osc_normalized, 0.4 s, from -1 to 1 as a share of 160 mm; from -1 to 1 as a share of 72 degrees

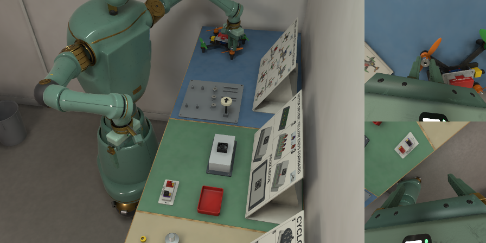R 539 -435 1067, 0 0 -100, 0 -100 0, 110. L 373 515 927, 0 1 -100, -96 28 0, 22. Base. Camera 1234 -983 2006, -46 56 -68, 80 60 -4

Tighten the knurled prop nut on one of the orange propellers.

[0.000, 0.000, 0.000, 0.000, 0.000, 0.000, -1.00, 0.002, 0.003, -0.006, -0.006, 0.004, -0.050, 0.78, 0.000, 0.000, 0.000]
